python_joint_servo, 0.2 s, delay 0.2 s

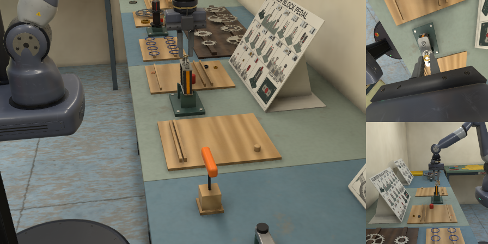R joints -2 27 91 0 61 -88, 482 16 1021, 0 0 -100, 100 1 0, 16. Torso joints 540. Base. Camera 295 -1205 1456, 13 87 -47, 99 -15 -2
arm.servo_j([-0.036, 0.480, 1.591, -0.002, 1.072, -1.539])
arm.gripper.move(0.016)
torso.move(0.540)
base.move(0.000, 0.000, 0.000)

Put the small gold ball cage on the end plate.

arm.servo_j([-0.035, 0.485, 1.594, -0.001, 1.063, -1.541])
arm.gripper.move(0.013)
